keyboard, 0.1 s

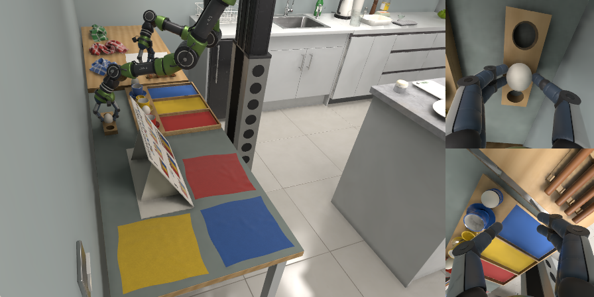R -381 717 1737, 0 100 0, 41 0 91, 57, tips 0 -38 146, 12 37 147, -12 36 147. L -494 842 1326, 0 100 0, -90 0 -43, 38, tips 0 28 146, 12 -27 147, -12 -27 147. Base. Camera 1685, 5 60 80, 100 -8 0

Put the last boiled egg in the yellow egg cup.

L> x16 thumb 0 -1 0 index 0 2 -1
